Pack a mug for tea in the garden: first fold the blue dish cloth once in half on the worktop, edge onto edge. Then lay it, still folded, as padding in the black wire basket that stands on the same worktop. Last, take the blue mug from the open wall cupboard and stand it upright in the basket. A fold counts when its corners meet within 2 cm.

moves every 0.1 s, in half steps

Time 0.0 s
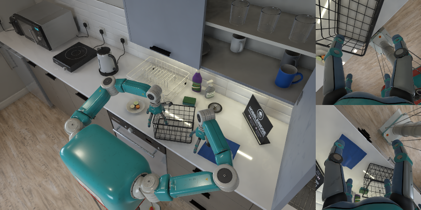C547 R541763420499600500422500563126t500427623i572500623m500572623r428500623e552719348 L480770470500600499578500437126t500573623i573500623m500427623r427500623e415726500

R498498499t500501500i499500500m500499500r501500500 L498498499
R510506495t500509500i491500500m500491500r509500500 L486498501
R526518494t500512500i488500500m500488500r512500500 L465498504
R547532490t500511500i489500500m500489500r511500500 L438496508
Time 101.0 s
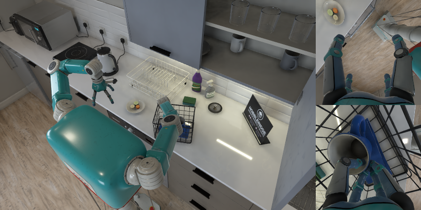C547 R503809488523597500403523502012t500483619i507500627m500508627r499500624e502728422 L406731482500600499578500437126t500573623i573500623m500427623r427500623e343700511

Rt500489503m500521497r472500500
Rt500496501i516500500r483500501
hold
Rm500503500
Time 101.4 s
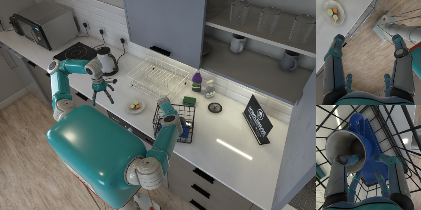C547 R503809488523597500403523502046t500470623i528500624m500529623r471500623e502728422 L406731482500600499578500437126t500573623i573500623m500427623r427500623e343700511

Rr499500500
hold
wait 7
R500494497
R500480497
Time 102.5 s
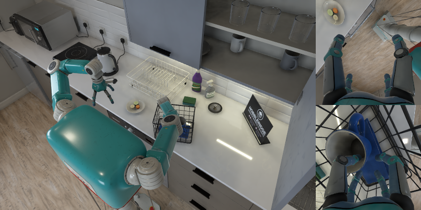C547 R503809488523597500403523502046t500470623i530500623m500530623r471500623e502728422 L406731482500600499578500437126t500573623i573500623m500427623r427500623e343700511

R501464499
R503454500
R504450499
R500442497
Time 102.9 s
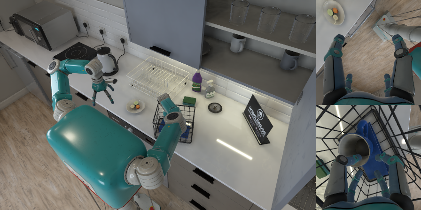C547 R504801488523597500403523502046t500470623i530500623m500530623r471500623e507722422 L406731482500600499578500437126t500573623i573500623m500427623r427500623e343700511

R500430497
R497414497
R493398498
R483392499
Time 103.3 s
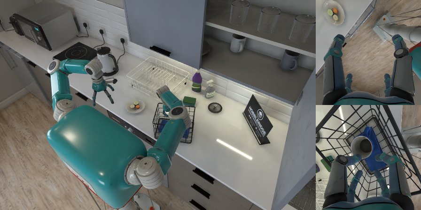C547 R504784488523597500403523502046t500470623i530500623m500530623r471500623e512711421 L406731482500600499578500437126t500573623i573500623m500427623r427500623e343700511

R475394498
R469400498
R466408498
R475430498
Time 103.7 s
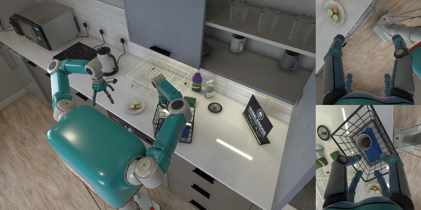C547 R498763488523597500403523502046t500470623i530500623m500530623r471500623e512698421 L406731482500600499578500437126t500573623i573500623m500427623r427500623e343700511

R482454497
R492476499
hold
R499498499
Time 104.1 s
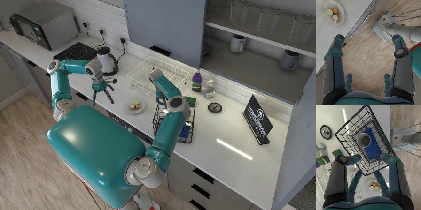C547 R496757488523597500403523502046t500470623i530500623m500530623r471500623e511695421 L406731482500600499578500437126t500573623i573500623m500427623r427500623e343700511

hold
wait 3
R500498497
hold
hold
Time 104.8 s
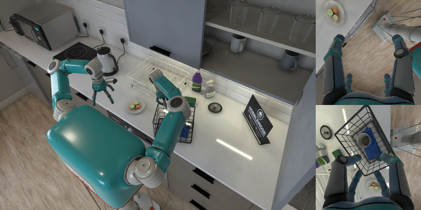C547 R496757488523597500403523502046t500470623i530500623m500530623r471500623e511695421 L406731482500600499578500437126t500573623i573500623m500427623r427500623e343700511

R499498499
hold
hold
hold
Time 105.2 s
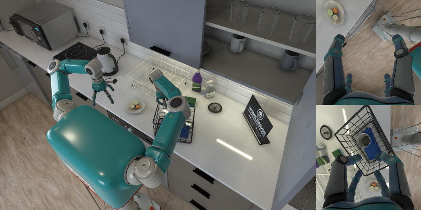C547 R496757488523597500403523502046t500470623i530500623m500530623r471500623e511695421 L406731482500600499578500437126t500573623i573500623m500427623r427500623e343700511

hold
hold
hold
hold
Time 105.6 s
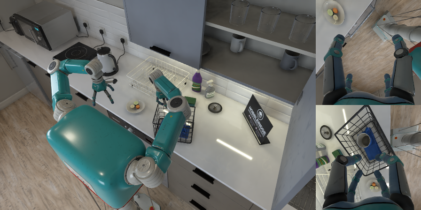C547 R496757488523597500403523502046t500470623i530500623m500530623r471500623e511695421 L406731482500600499578500437126t500573623i573500623m500427623r427500623e343700511

done
